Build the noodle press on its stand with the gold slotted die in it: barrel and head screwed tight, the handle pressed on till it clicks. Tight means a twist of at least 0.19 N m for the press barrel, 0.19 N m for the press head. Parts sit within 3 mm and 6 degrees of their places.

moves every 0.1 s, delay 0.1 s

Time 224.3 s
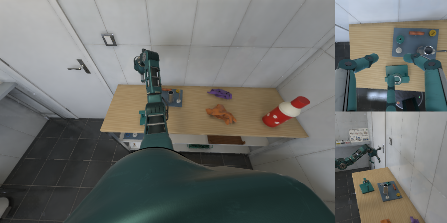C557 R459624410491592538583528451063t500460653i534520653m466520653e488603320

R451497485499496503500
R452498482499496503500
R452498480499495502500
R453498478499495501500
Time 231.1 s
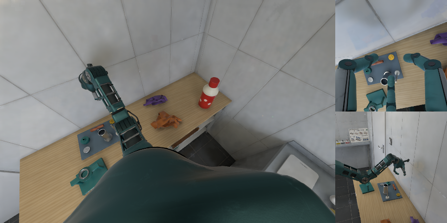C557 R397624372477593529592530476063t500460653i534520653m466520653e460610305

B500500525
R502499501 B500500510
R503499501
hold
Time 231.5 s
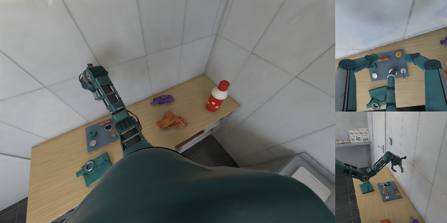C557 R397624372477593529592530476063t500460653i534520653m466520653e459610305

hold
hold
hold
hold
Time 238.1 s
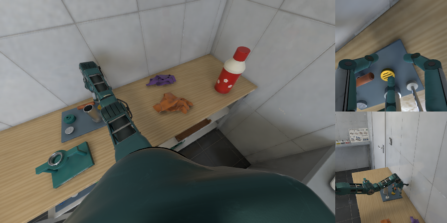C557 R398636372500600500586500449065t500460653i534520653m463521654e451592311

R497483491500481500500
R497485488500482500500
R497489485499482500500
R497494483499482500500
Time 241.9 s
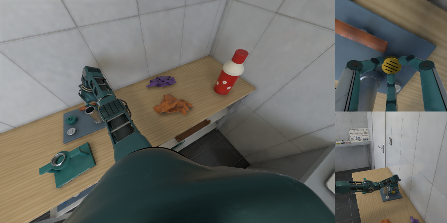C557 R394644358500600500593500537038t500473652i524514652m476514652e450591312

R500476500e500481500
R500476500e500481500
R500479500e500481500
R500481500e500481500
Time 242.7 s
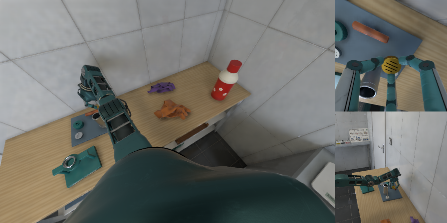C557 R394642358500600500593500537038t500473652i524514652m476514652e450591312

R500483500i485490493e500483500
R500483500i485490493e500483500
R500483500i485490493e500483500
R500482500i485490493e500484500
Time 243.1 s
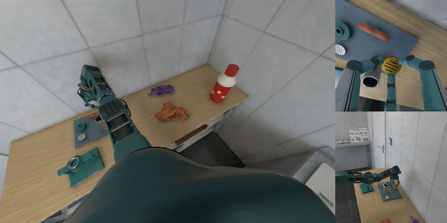C557 R394642358500600500593500537038t500473652i524514652m476514652e450591312

R500485500i485490493e500485499
R500484500i485490493e500484500
R501484499i485490493e501484499
R501480500i485489493e501481499
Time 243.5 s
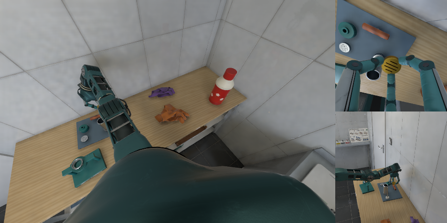C557 R394642358500600500593500537038t500473652i524514652m476514652e450590312

R500479500i485489493e500480500
R500481500i486489493e500482500
R500483499i486489493e500483500
R500482500i486489493e500482500
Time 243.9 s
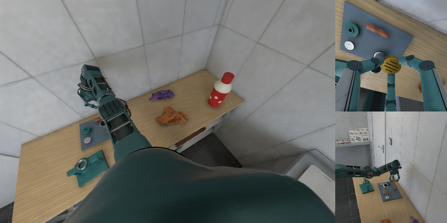C557 R394642358500600500593500537038t500473652i524514652m476514652e450591312

R500482500i486489493e500482500
R500482500i486489493e500482500
R500482500i486489493e500482500
R500482500i486489493e500483500
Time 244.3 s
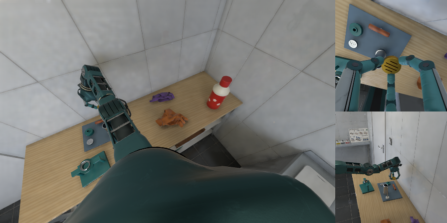C557 R394642358500600500593500537038t500473652i524514652m476514652e450591312

R500484500i486489493e500484500
R500484500i486489493e500484500
R501483500i486489493e500484500
R501483500i486489493e501483499
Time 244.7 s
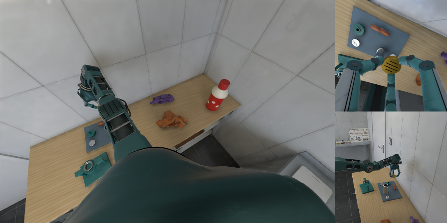C557 R394642358500600500593500537038t500473652i524514652m476514652e450590312

R500482499i486489493e500481500
R500480499i486489493e500480500
R500479500i486489493e500480500
R500480500i486489493e500481500
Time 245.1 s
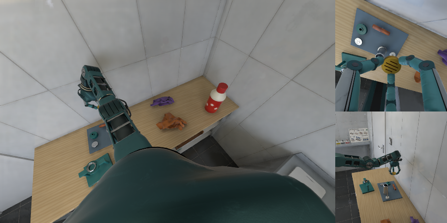C557 R394643358500600500593500537038t500473652i524514652m476514652e450591311

R500481500i486489493e500482500
R500482500i486489493e500482500
R500484500i486489493e500483500
R500488500i486488493e501484500
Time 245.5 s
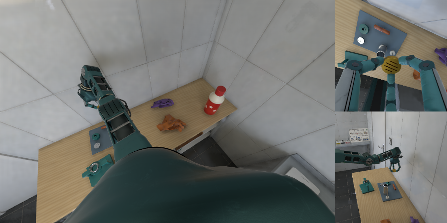C557 R394643358500600500593500537038t500473652i524514652m476514652e450591312

R501492500i486488493e501488499
Ri486488493
R500499500i486488493
Ri486488493
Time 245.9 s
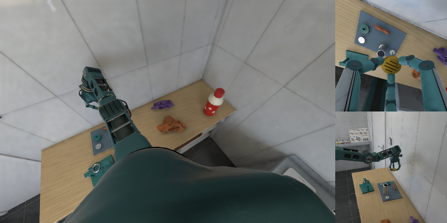C557 R394645358500600500593500537038t500473652i524514652m476514652e450590312

Ri486488493
Ri486488493
R500498499i486488493
R499500492i486488493
R498504482500499500500i486488493
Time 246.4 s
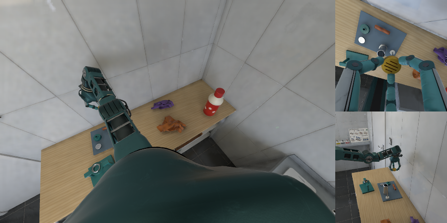C557 R394644358500600500593500537038t500473652i524514652m476514652e450590311

R497508470i486488493
R496511459500499500500i486488493m514491494
R495513452500498500500i486488493m514491494
R494513451500497500500i486488493m514491494
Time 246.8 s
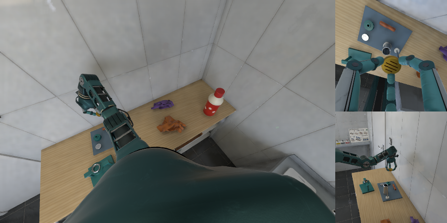C557 R393648346500600500592500538038t500473652i524514652m476514652e450605303

R494514451500497500500i486488493m514491494
R495516452499498500500i486488493m514491494
R495517453499498500500i486488493m514491494
R494517453500497500500i486488493m513491494
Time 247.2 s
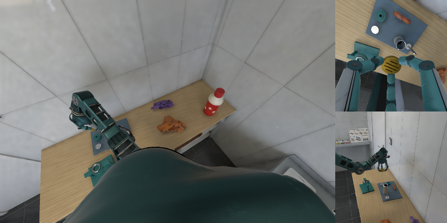C557 R390654324500600500591500542038t500473652i524514652m476514652e452619289

R494518452500497500500i486488493m513491494
R494520453499497500500i486488493m513491494
R495522454499497500500i486488493m513491494
R495523455500496500500i486488493m513491494
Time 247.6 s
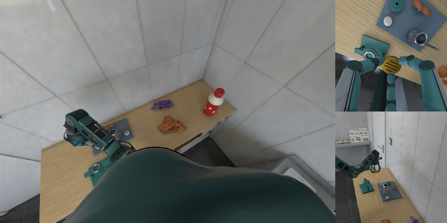C557 R388663303500600500589500546038t500473652i524514652m476514652e454628276

R495526456500496500500i486488493
R495528459500497500500i486487493
R496532463499498500500i486487493
R497534470499498500500i486487493
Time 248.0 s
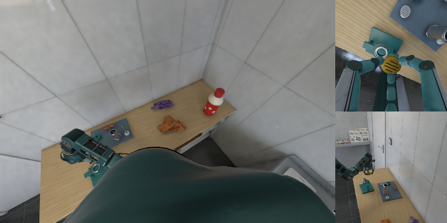C557 R385674284500600501586500550038t500473652i524514652m476514652e458634265

R498530481i486487493
R499523490i486487493
R500512497i486487493
R501504499i486487493
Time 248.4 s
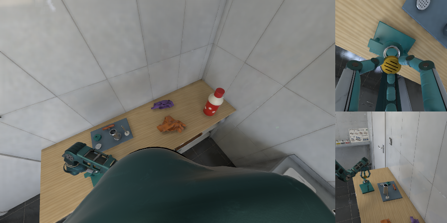C557 R384687275500600500585500552038t500473652i524514652m476514652e461636261

Ri486487493m513492495
Ri486487493m513492495
Ri486487493m513492495
Ri486487493m513491495
R500502501t500511496i489489494m510493496
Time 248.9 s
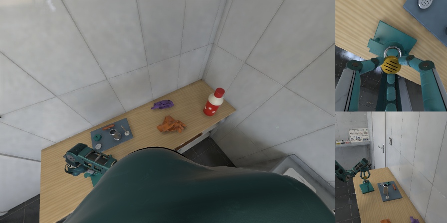C557 R384688274500600500585500552038t500473652i524514652m476514652e461637261

R499510503t500509497i491490496m508495497
R498516503t500508497i492491496m506495497
R499517502t500507498i493492497m505496498
R499515502i494492497m504497499
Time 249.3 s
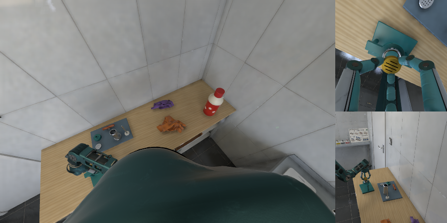C557 R384693275500600500585500552038t500473652i524514652m476514652e460636261

R500513501t500506498i494493497
R500509500i495493497m504497498
Ri494493497m504497498
Ri495494497m504497498
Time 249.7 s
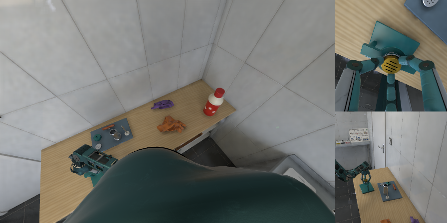C557 R384698276500600500585500552039t500473652i524514652m475514653e460636261

Ri495494498m503497499
Ri495494498m503497499
Rt500504499i497496499m502498500
Rt500501500i499499500m501500500
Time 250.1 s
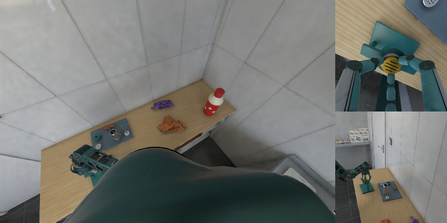C557 R384699276500600500585500552039t500473652i524514652m475515652e460636261

Rt500499500i501500500m500500499
R500499500t500498500i501501500m499501500
Rt500497500i502501500m498501500
R500499500t500497500i503501500m498501500
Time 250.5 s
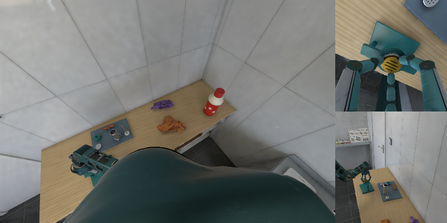C557 R383698276500600500585500552041t500472652i525515652m474515652e460636261

Rt500492500i507504500m494504500
Rt500490500i508505500m492504500
hold
Rt500496500
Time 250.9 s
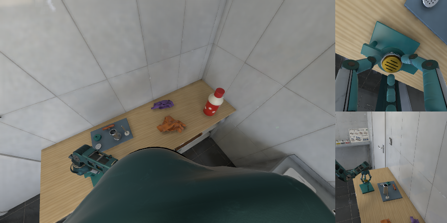C557 R383698276500600500585500552056t500464653i531518652m468518653e460636261

Rt500499500i501500500m500500499
R500494501t500497500i503501500m498501500
R501486502
R503479511501501503500t500498500
